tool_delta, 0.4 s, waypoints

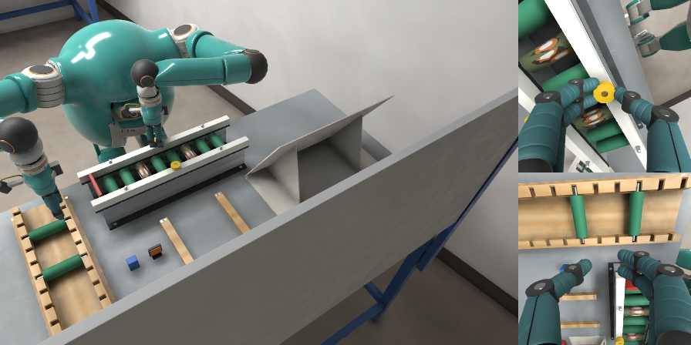R -444 800 575, 0 100 -1, -56 1 83, 32, tips 0 -25 145, 12 24 146, -12 24 146. L -260 856 877, 0 100 1, -8 -1 100, 17, tips 0 19 145, 12 -14 146, -12 -15 146. Base. Camera 984, 4 75 66, 100 -5 0

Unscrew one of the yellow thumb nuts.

R500500500500500500501t500500500i500500500m500500500 L500499499500500389485t500481492i500512495m500514495 B500500500
